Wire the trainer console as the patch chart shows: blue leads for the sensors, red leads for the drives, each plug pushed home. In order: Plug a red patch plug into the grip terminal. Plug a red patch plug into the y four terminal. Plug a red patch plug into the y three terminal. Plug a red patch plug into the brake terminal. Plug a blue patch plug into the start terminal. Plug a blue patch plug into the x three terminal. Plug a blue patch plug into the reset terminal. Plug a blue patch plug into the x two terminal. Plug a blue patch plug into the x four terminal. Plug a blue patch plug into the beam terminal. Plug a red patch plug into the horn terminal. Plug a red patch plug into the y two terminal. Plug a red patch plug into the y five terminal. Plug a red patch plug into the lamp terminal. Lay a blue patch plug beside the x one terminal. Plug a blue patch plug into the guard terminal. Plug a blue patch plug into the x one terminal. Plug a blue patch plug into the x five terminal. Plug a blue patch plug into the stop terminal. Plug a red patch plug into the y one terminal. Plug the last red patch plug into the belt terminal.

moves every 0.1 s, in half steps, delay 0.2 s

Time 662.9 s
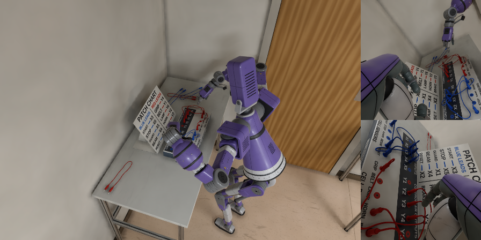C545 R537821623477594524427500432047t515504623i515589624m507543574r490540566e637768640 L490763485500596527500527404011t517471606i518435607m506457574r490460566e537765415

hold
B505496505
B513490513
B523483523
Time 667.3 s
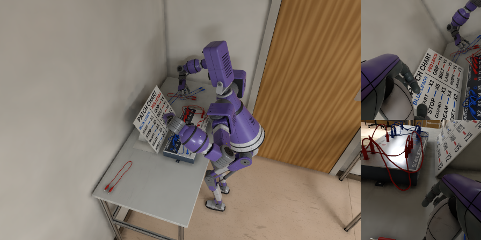C545 R511855681542588478453500412047t515504623i515589624m507543574r490540566e562785692 L483763502492596525529526408011t517471606i518435607m506457574r490460566e549765449

R531502483500488500500
R546506476500482500500
R551514473501480498500
R541528480501484498500
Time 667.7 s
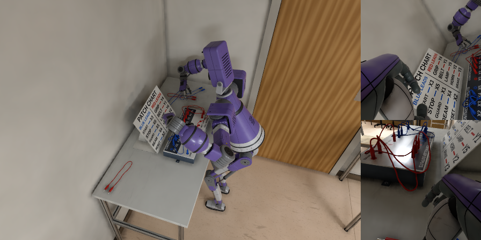C545 R515855679543588480458500409047t515504623i515589624m507543574r490540566e564784692 L483763502492596525529526408011t517471606i518435607m506457574r490460566e549765449

R525540487498488499500e496508499
R512540496498494499500
R503530499500498500500
R501518498
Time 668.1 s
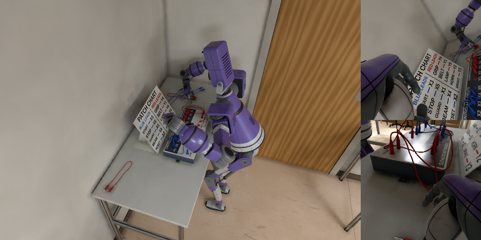C545 R523861675545588485468500405047t515504623i515589624m507543574r490540566e568785693 L483763502492596525529526408011t517471606i518435607m506457574r490460566e549765449

R499508502
R502502511
R506500521
R509500524
